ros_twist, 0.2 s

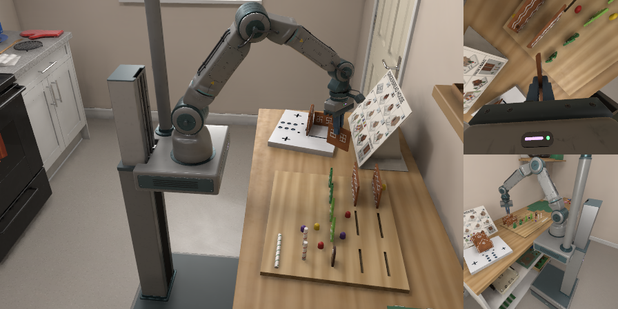R 578 79 223, 8 -7 -99, -67 -74 0, 6. Base. Camera 359 -1272 984, -10 83 -55, 99 11 -1

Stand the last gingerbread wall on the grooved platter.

twist: {linear: {x: -0.045, y: 0.191, z: 0.006}, angular: {x: -0.01, y: 0.00, z: 0.34}}
gripper: {position: 0.005}
cmd_vel: {linear: {x: 0.000, y: 0.000}, angular: {z: 0.00}}
